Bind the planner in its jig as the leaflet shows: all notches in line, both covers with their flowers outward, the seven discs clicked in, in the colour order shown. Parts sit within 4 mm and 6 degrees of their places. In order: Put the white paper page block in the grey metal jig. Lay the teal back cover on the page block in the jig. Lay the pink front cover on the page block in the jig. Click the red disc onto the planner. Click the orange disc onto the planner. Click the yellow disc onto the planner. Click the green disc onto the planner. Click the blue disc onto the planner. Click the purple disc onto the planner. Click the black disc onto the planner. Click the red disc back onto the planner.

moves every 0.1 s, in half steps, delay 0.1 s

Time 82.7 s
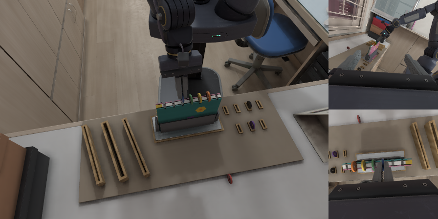C559 R507623333507592462402500483004e483517411 L614587391411507455455469584110e630518442

R498498502
hold
R498504502
R498510504
R498516504
R498518502
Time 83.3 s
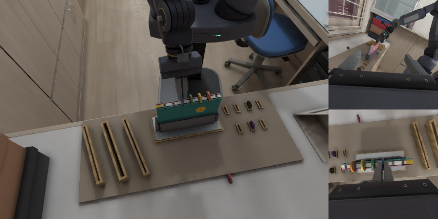C559 R507625334507592461402500483004e484517411 L614587391411507455455469584110e630518442

R498518502
R498514502
R498508502
R498506502
R498496502
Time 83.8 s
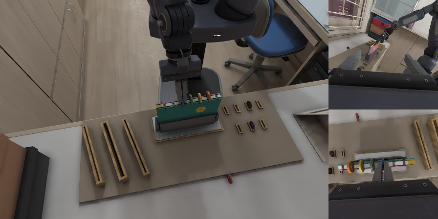C559 R507628334507592461402500483004e485518409 L614587391411507455455469584110e630518442

R498488502
R498486502
hold
hold
hold
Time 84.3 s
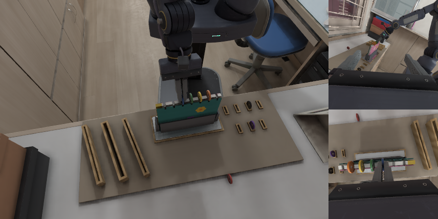C559 R507626334507592461402500483004e484518410 L614587391411507455455469584110e630518442

R498506502
R498514502
R496510502
R496504504
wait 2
R496504502500500500514
R496504502500500500512
hold
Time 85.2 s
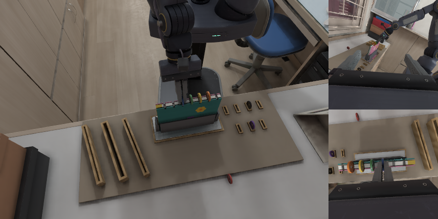C559 R507628334507592461402500483004e485518409 L614587391411507455455469584110e630518442

hold
R498500502
hold
R504480502
R514452501
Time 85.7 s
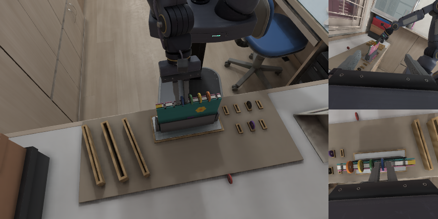C559 R507628334507592461402500483016e485518408 L614587391411507456456469584110e630518442

R540444499502500500500
R578466497
R604488495
R614496494
R612498496500498502500
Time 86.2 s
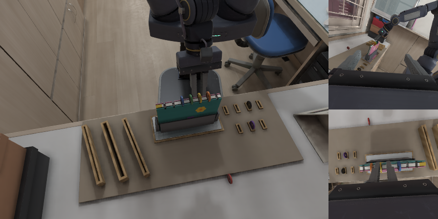C559 R522620333507592462402500483016e492517411 L614587391411507455455469584110e630518442

R612500496
R610504496502500500500
R608510497
R602526495
R596546495
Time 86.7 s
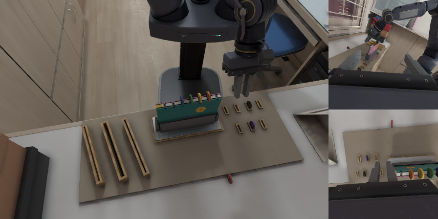C559 R552621331506593464402499482016e512524408 L614587391411507455455469584110e630518442

R576568497500498500500
R554586498
R532598500
R512602501
R502594502
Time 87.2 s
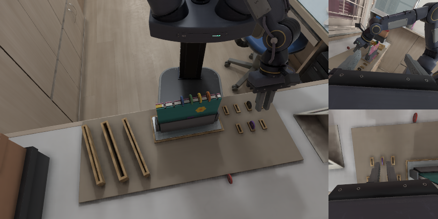C559 R572640330506593464402499482016e529541402 L614587391411507455455469584110e630518442

R498572502
R498542502
R498518502
hold
hold
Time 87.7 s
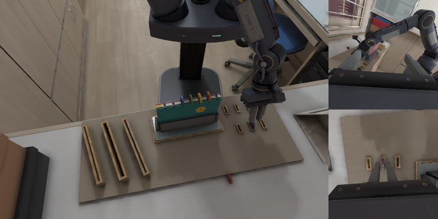C559 R572657330506593464402499481016e533550399 L614587391411507455455469584110e630518442

R498514500
R500530500
R498536500
R498528500
R498516502
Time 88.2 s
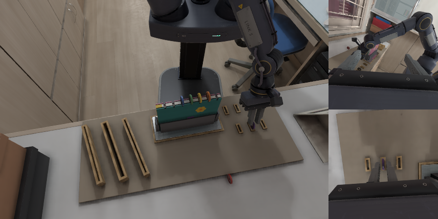C559 R572662330506593464402499481016e535554397 L614587391411507455455469584110e630518442

hold
hold
R498498502500500498484
hold
R498498502500500500500
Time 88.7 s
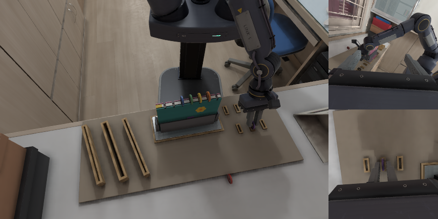C559 R572665330507593464402500481015e535556397 L614587391411507455455469584110e630518442

hold
R498492502
R498466500
R498440500
R498430502
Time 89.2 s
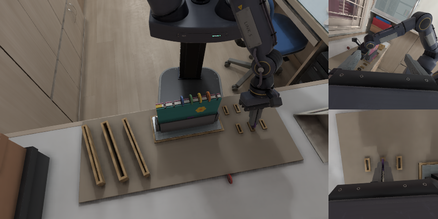C559 R572660329506593464402500481004e534554397 L614587391411507456456469584110e630518442

R498440502
R500462502
hold
hold
hold
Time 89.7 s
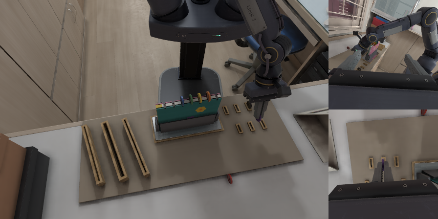C559 R573650330506593464402500481004e531546400 L614587391411507456456469584110e630518442

R488466499
R476434498
R464410498
R456408501502502500500
R442410502
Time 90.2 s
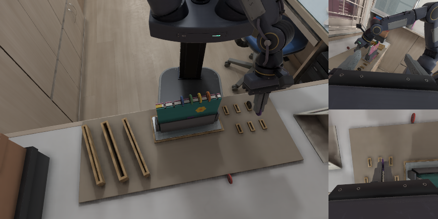C559 R567636329507593464402500481004e526539402 L614587391411507456456469584110e630518442

R428422503
R414436502502500502500
R404450505
R398468507502502500500
R392482507502502500500
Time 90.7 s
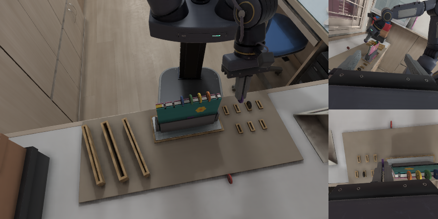C559 R546619330506594465402500482004e509524407 L614587391411507456456469584110e630518442

R388492508
R388498508
R390500508
R392500509502500500500
R398504509
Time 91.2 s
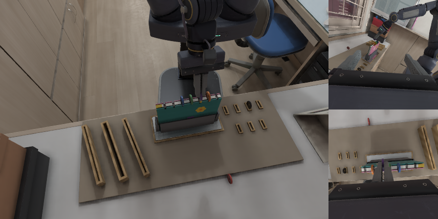C559 R517617331506594466402500483004e490517410 L614587391411507456456469584110e630518442

R410512506502502502500
R438524504
R470534504
R490524503
hold
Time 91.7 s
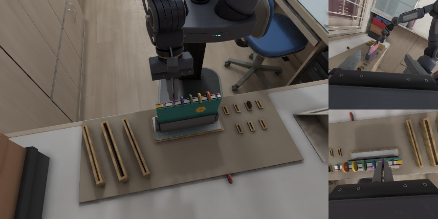C559 R500623332505594468401500483004e480518410 L614587391411507455455469584110e630518442

hold
hold
R498504502
R500510504
R500514504
R498516502
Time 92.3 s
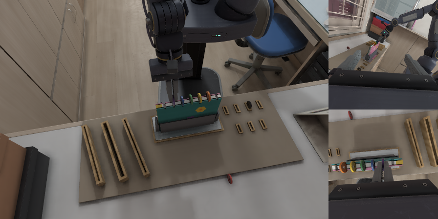C559 R500625332505594467401500484004e480518409 L614587391411507455455469584110e630518442

R496516502
R498516502
hold
hold
R498496502
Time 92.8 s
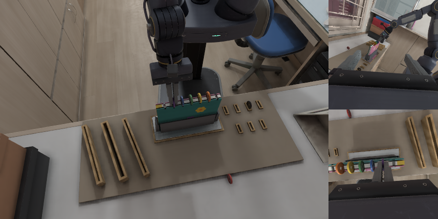C559 R500628332505594467401499483004e481519407 L614587391411507455455469584110e630518442

R500488502
R500486500
hold
hold
hold
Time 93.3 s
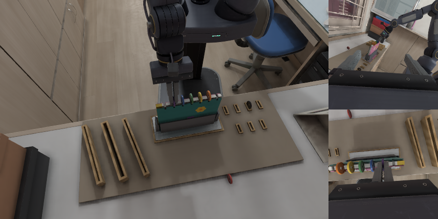C559 R500627332505594468401499483004e480519408 L614587391411507456456469584110e630518442

R498506502
R498512502
R498510502
hold
hold
R498504502500500500514
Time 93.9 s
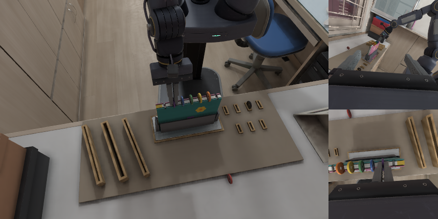C559 R500628332505594467401500483004e481519407 L614587391411507455455469584110e630518442

R498504502500500500512
hold
hold
hold
hold
R504480504
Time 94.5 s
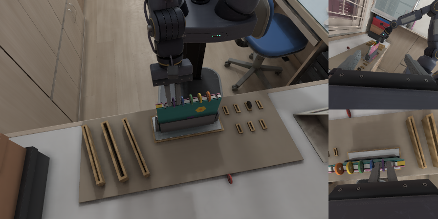C559 R500629332505594467401500483016e481520406 L614587391411507456456469584110e630518442

R512450505
R537444511
R574464521498500498500
R600486529
R604498531
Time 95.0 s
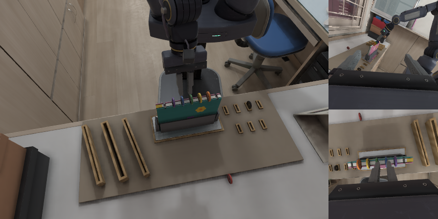C559 R512620335506594466401500483016e484516412 L614587391411507455455469584110e630518442

R606500531
R606498531
R606498531
R606498533498498500500
R604502531
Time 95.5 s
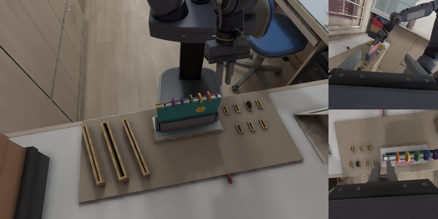C559 R541619343505594466401500483016e502516415 L614587391411507455455469584110e630518442

R606510529
R602528527500500498500
R592546524
R576570521498500498500
R553588514
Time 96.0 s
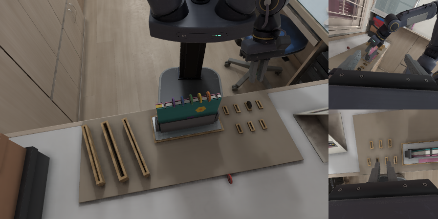C559 R568627350506594466401500483016e522523417 L614587391411507455455469584110e630518442

R533602512
R515604507
R502592504
R496570502
R496540502
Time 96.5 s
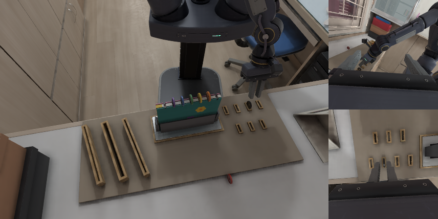C559 R575653352506594465401500483016e537539413 L614587391411507455455469584110e630518442

hold
hold
R498498500
hold
R498508502
R498522502
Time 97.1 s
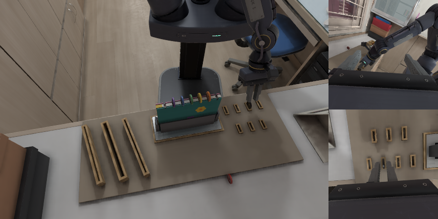C559 R575657352506593465401500483016e539542412 L614587391411507455455469584110e630518442

R498532502
R498532502
R498520502
R498508502
hold
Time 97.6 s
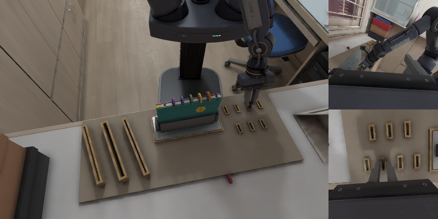C559 R575664352506593465401500483016e542547410 L614587391411507455455469584110e630518442

hold
R498498502500500500484
hold
hold
hold
hold
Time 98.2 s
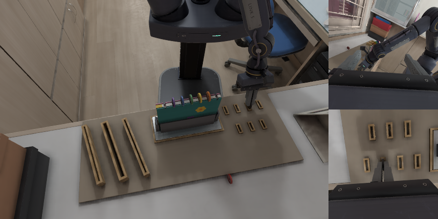C559 R575664352506593465401500483004e542547410 L614587391411507455455469584110e630518442

hold
R498482502
R498452502
R498434502
R500434502
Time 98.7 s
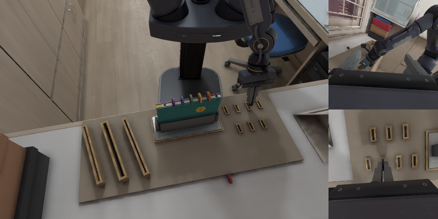C559 R575658352506593465401500483004e540544411 L614587391411507456456469584110e630518442

R500452502
R498476502
hold
hold
R488468499
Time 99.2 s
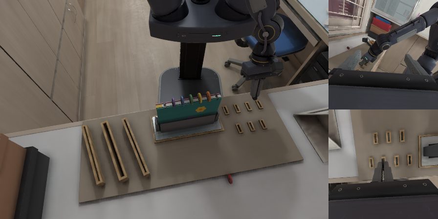C559 R575650352506594465401500483004e536537413 L614587391411507456456469584110e630518442

R478434498
R466412494
R455406493502500500500
R441410490
R429422487502500502500
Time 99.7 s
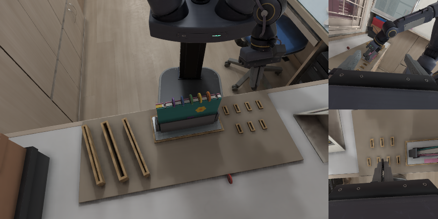C559 R567631350507594466402501483004e526527416 L614587391411507456456469584110e630518442

R419436482
R408450478
R400468477502500500500
R398482477
R394492475
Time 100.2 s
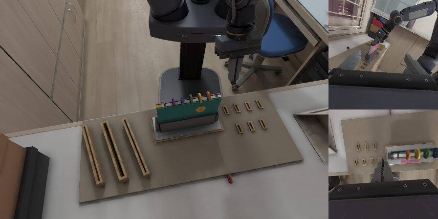C559 R543618344506594467402500482004e506517417 L614587391411507456456469584110e630518442

R396498475
R394500475500500502500
R396500475502500502500
R394498473
R396500471
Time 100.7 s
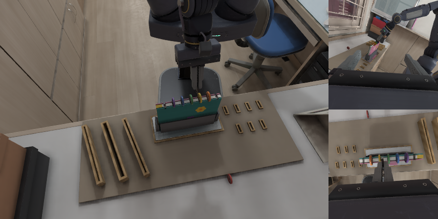C559 R515617337506595468402500482004e488515414 L614587391411507455456469584110e630518442

R400504475
R412510478
R441522486
R470532494
R488524501
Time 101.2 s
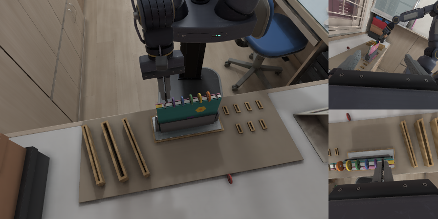C559 R494621331506595468402500482004e476517411 L614587391411507455455469584110e630518442

hold
R498498502
hold
R498500502
R498504504
R498510504
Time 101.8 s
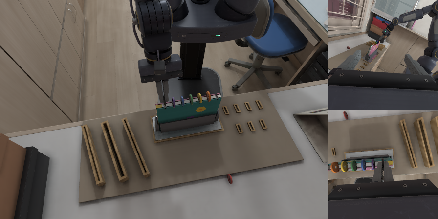C559 R493623331505595468402500482004e475518409 L614587391411507455455469584110e630518442

R498516504
R498518504
R498518502
R500514502
R500508502
